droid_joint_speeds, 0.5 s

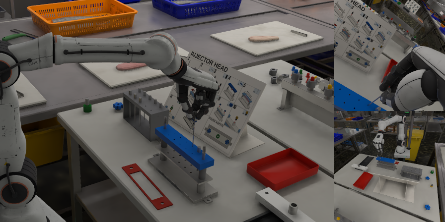R joints 29 -7 100 4 56 -41, 577 -201 1114, 10 1 -100, 98 -18 9, 0, tips 21 54 176, 34 74 179, 9 75 177, -14 60 82, -31 59 74. Torso joints 401. Base. Camera -425 -1088 1811, 62 63 -46, 72 -69 4

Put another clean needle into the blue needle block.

[0.00, 0.00, 0.04, 0.02, -0.04, 0.00, 1.00, 0.000, 0.000, 0.000, 0.000, 0.000, 0.000, 0.000, 0.000, 0.000, 0.000, 0.000, 0.000, 0.000, 0.000, 0.000, 0.000, 0.000, 0.000, 0.000]
